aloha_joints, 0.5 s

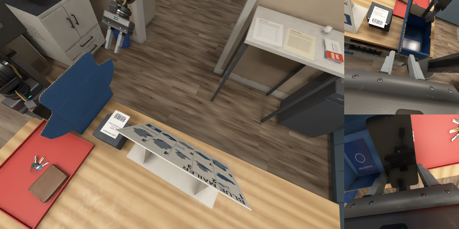R joints 114 14 -112 104 -69 19 -2, 505 -113 128, 0 0 -100, 0 -100 0, 73. L joints 113 34 -118 69 -44 59 -118, 637 207 241, -6 -71 -70, -100 0 9, 33. Torso joints 754. Base. Camera 1047 -154 677, -13 41 -90, 90 42 7
[1.979, 0.590, -2.063, 1.208, -0.773, 1.029, -2.063, 0.30, 1.984, 0.251, -1.961, 1.807, -1.207, 0.327, -0.034, 0.66, 0.754, 0.000, 0.000, 0.000]

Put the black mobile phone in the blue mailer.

[1.977, 0.592, -2.062, 1.212, -0.772, 1.026, -2.063, 0.30, 1.951, -0.005, -1.927, 1.588, -1.206, 0.373, 0.023, 0.60, 0.755, 0.000, 0.000, 0.000]
